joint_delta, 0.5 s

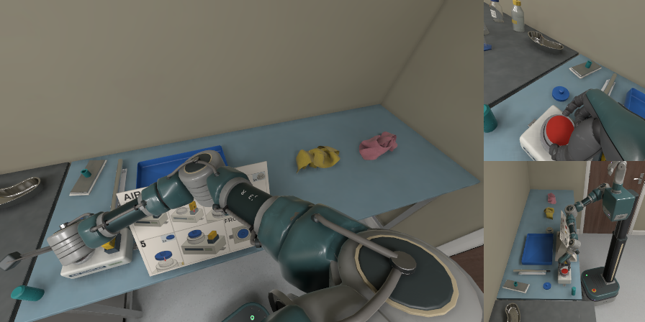R joints 67 -6 -101 72 29 -55 106, 537 278 918, -1 37 -93, 100 3 0, 33, tips 15 14 124, 16 78 126, 6 45 63, -10 43 56, -22 42 51. Torso joints 815. Base. Camera 120 -42 1533, 55 -35 -76, -53 -85 0

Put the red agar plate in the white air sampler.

R492499506495492501496485t501515498i501484498m500500500r500500500l500500501 B500500500
